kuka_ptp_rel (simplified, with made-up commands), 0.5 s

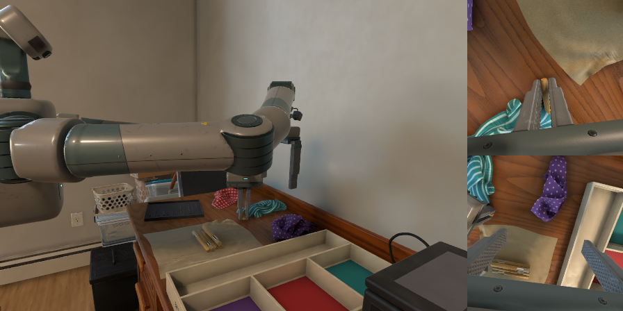R joints 91 34 -71 78 -93 109 -136, 700 -260 202, 0 0 -100, 0 -100 0, 128. L joints 85 -3 -90 58 85 -87 -57, 695 -90 18, 1 0 -100, -88 47 0, 13. Torso joints 581. Base. Camera 158 -876 423, 52 84 -18, 85 -52 2

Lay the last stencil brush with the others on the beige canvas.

R: PTP_REL {A1 0.03, A2 -0.02, A3 0.00, A4 -0.06, A5 0.01, A6 0.02, A7 -0.03}
L: PTP_REL {A1 0.52, A2 0.45, A3 -0.11, A4 3.03, A5 0.40, A6 -0.35, A7 2.56}
L: GRIP(0.0)
